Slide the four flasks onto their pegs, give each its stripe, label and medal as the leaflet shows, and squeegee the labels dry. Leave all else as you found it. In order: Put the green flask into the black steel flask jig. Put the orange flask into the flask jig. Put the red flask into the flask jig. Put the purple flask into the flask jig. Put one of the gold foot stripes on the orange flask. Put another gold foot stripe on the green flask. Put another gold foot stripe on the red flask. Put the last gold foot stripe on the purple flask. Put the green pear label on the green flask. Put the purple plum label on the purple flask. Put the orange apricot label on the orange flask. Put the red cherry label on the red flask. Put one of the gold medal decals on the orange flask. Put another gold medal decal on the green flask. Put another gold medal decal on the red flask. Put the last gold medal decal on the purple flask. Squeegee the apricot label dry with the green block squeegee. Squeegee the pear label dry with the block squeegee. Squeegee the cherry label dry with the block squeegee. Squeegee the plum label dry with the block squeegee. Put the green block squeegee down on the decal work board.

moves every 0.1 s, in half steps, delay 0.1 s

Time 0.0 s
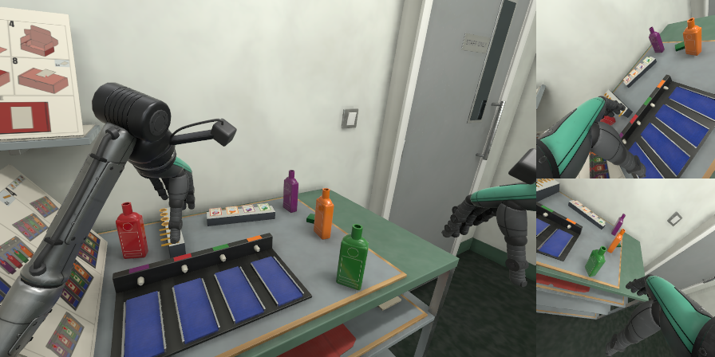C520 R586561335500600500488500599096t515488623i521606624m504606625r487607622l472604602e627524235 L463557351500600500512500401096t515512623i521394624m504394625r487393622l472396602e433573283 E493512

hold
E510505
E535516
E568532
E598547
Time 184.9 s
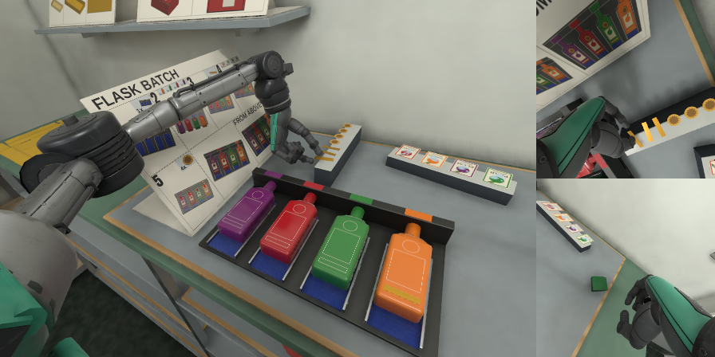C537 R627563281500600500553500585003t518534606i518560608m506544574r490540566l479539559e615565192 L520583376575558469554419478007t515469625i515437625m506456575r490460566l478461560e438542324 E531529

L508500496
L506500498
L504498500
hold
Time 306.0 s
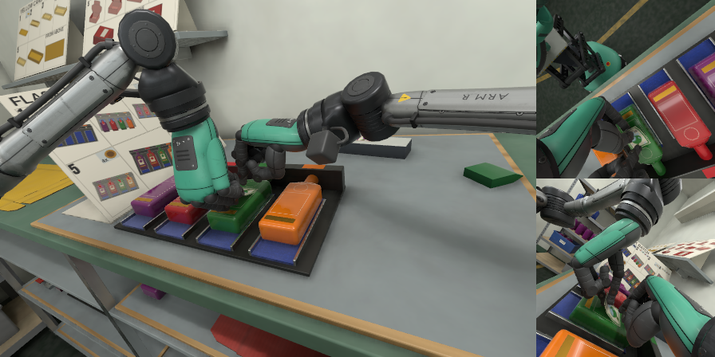C526 R483546345449582525427443537000t521544580i518547624m506544575r490540567l478539560e571521255 L478547336531573561524432569000t516461624i517450625m506456566r490458559l478460554e404530297 E529507

R498510500
R498510498
R498510498
R500508498
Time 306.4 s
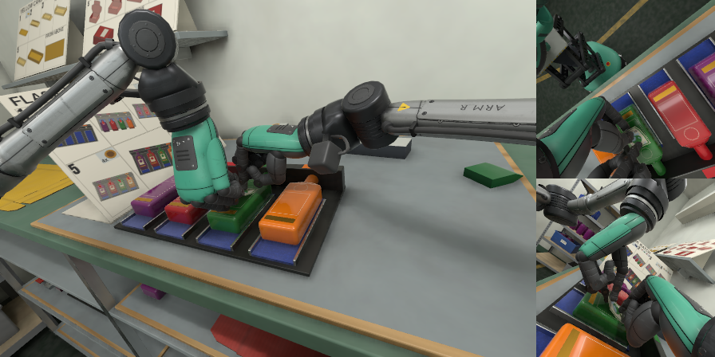C526 R483549345449582526427443536000t521544580i518547624m506544575r490540567l478539560e571522256 L478547336531573561524432569000t516461624i517450625m506456566r490458559l478460554e404530298 E529507

R500508498
R500508500
Ri499500500
R498508500
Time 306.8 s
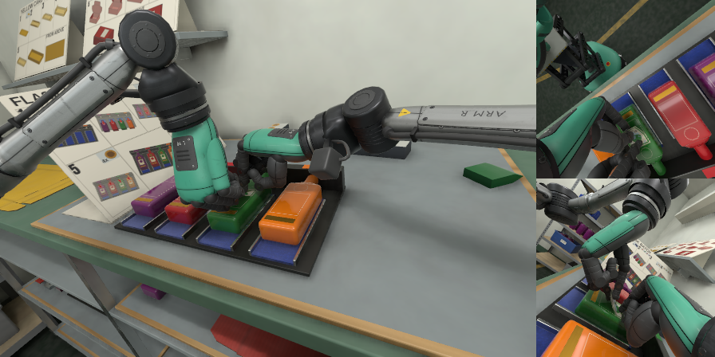C526 R483550345448582526427442536000t521544580i517549625m506544575r490540567l478539560e572523256 L478547336531573561524432569000t516461624i517450625m506456566r490458559l478460554e404530298 E529507

Ri500499500
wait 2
Ri500498499
hold
Ri500497499
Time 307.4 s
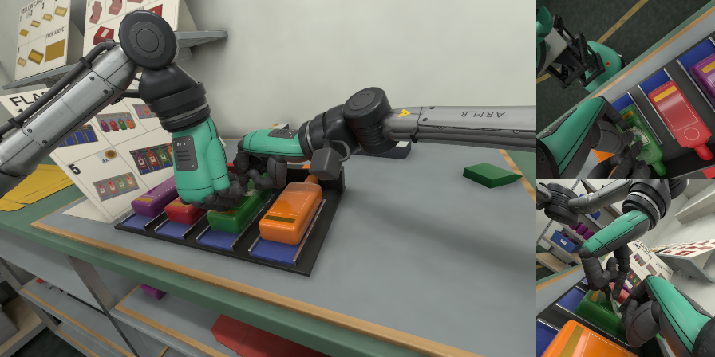C526 R483550345448582526427442536000t521544580i517549625m506544575r490540567l478539560e572523256 L478547336531573561524432569000t516461624i517450625m506456566r490458559l478460554e404530298 E529507

hold
Ri501495498
Ri500497499
Ri500496499 Lt501494498
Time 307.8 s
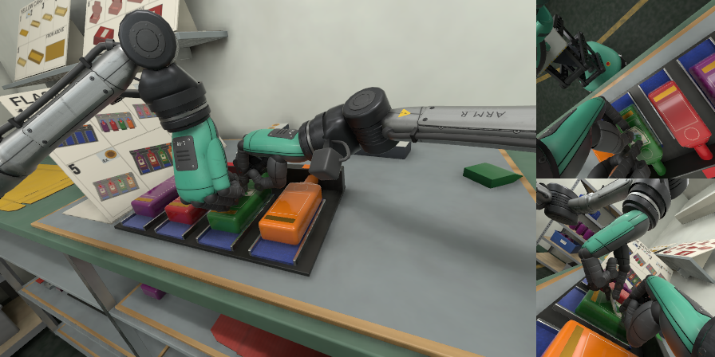C526 R483550345448582526427442536000t521544580i517549625m506544575r490540567l478539560e572523256 L478547336531573561524432569000t516461624i517449625m506456566r490458559l478460554e404530298 E529507

Ri500498499 L500498500t500498500i500501500
Ri500497499 L500496498t500501500i500499500
L500494498t500501500
Ri500499500 L498494498t500502500i500498501
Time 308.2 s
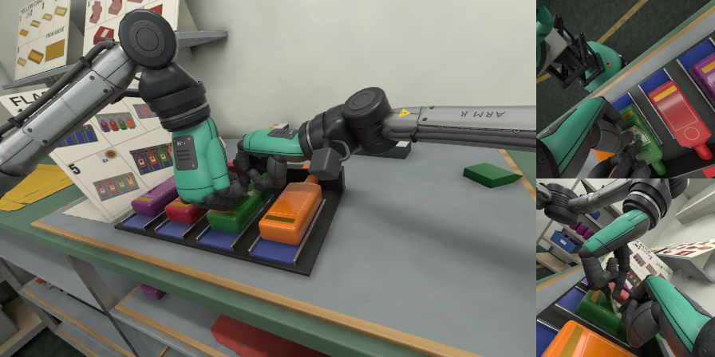C526 R483550345448582526427442536000t521544580i517547624m506544575r490540567l478539560e572523256 L478547336531573561524432569000t515461624i517448626m506456566r490458559l478460554e404530298 E529507

Ri500498499 Lt500503500
L498496496t500505500i499495500m500500501r500500501l500500501
L498496496t500503500i499492500m500501504r500500502l500500502
R502508502 Lt500501500i499493498m500500505r500499503
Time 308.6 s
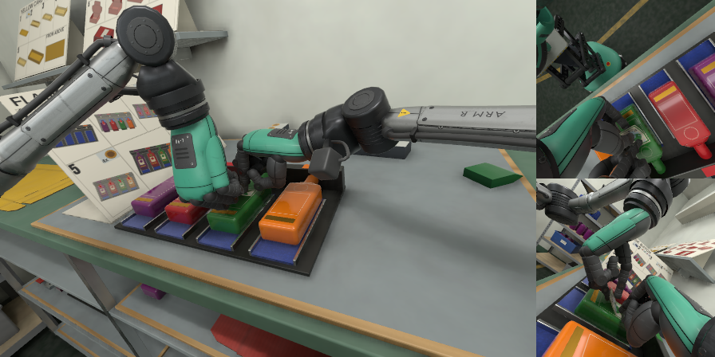C526 R483550345448582526427442536000t521544580i517547624m506544575r490540567l478539560e572523256 L478546336531573561524432569000t515464624i516445626m506456567r490458559l478460554e404530298 E529507

R502508502500500500500 L498498496t500499500m500500502r500499503
R500500500 L500500500m500500502r500500502l500500502
Ri500499500 L500498500m500500502r500500502
Li499500500
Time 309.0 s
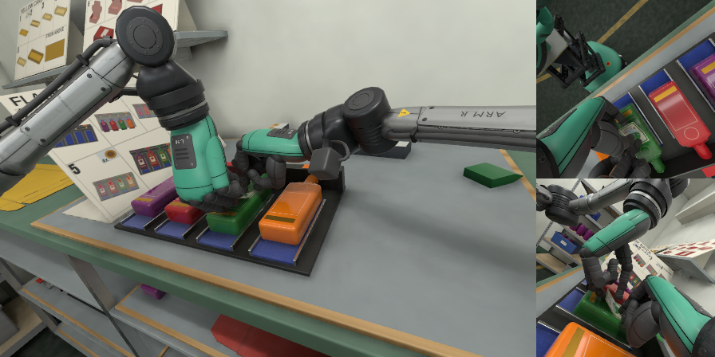C526 R483549344448581526427442536000t521544580i518546624m506544575r490540567l478539560e572523256 L478547336531573561524432569002t515465624i516439624m506456571r490458562l478460556e404530298 E529507

Ri500501500 Li500501500m500500502r500500502l500500502
Ri499502501 Lr500501501
Ri499501500 Li500502501l501500501
Ri500499500 Li500502501m500500501r500501501l501501501
